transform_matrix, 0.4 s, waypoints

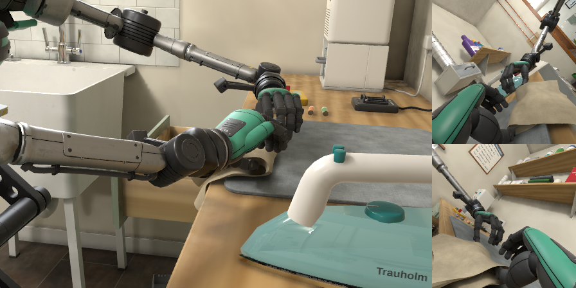R 574 19 220, 38 66 -65, 33 56 76, 21, tips 15 29 124, 21 65 125, 4 65 125, -13 66 122, -28 67 109. L 592 125 211, 12 -66 -74, -13 73 -67, 37, tips 15 -21 124, 21 -73 125, 4 -73 125, -12 -74 122, -28 -75 109. Camera 607 -720 471, -13 94 -31, 99 15 3
right matrix: -0.865 0.330 0.378 0.574 0.502 0.564 0.656 0.019 0.003 0.757 -0.654 0.220; gripper: 0.021; thumb: 0.015 0.029 0.124; index: 0.021 0.065 0.125; middle: 0.004 0.065 0.125; ring: -0.013 0.066 0.122; little: -0.028 0.067 0.109
left matrix: -0.983 -0.132 0.124 0.592 -0.181 0.729 -0.660 0.125 -0.003 -0.672 -0.741 0.211; gripper: 0.037; thumb: 0.015 -0.021 0.124; index: 0.021 -0.073 0.125; middle: 0.004 -0.073 0.125; ring: -0.012 -0.074 0.122; little: -0.028 -0.075 0.109

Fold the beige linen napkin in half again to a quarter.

right matrix: -0.865 0.331 0.378 0.576 0.503 0.565 0.655 0.020 0.003 0.756 -0.654 0.217; little: -0.027 0.067 0.109
left matrix: -0.983 -0.131 0.126 0.593 -0.182 0.729 -0.660 0.126 -0.005 -0.671 -0.741 0.209; gripper: 0.044; thumb: 0.011 -0.014 0.125; index: 0.022 -0.073 0.125; little: -0.028 -0.076 0.110
